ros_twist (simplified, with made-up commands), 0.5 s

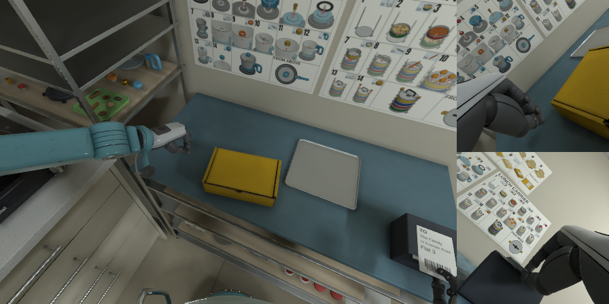R 195 -466 79, 80 -38 -47, 42 -21 88, 0, tips 15 40 123, 16 54 124, 7 45 64. L 504 122 132, 17 -23 -96, -75 60 -27, 0, tips 13 -49 121, 21 -46 124, 5 -50 125. Base. Head 0 52. Camera 117 0 621, 62 0 -79, 0 -100 0

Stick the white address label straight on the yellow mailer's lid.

right_twist: {linear: {x: -0.004, y: 0.009, z: 0.072}, angular: {x: 0.00, y: 0.00, z: 0.00}}
right_gripper: {position: 0.000}
right_thumb: {thumb_x: 0.000, thumb_y: 0.000, thumb_z: 0.000}
right_index: {index_x: 0.000, index_y: 0.000, index_z: 0.000}
right_middle: {middle_x: 0.000, middle_y: 0.000, middle_z: 0.000}
left_twist: {linear: {x: 0.000, y: 0.000, z: 0.000}, angular: {x: 0.00, y: 0.00, z: 0.00}}
left_gripper: {position: 0.000}
left_thumb: {thumb_x: 0.000, thumb_y: 0.000, thumb_z: 0.000}
left_index: {index_x: 0.000, index_y: 0.000, index_z: 0.000}
left_middle: {middle_x: 0.000, middle_y: 0.000, middle_z: 0.000}
cmd_vel: {linear: {x: 0.000, y: 0.000}, angular: {z: 0.000}}
head: {pan: 0.00, tilt: 0.00}
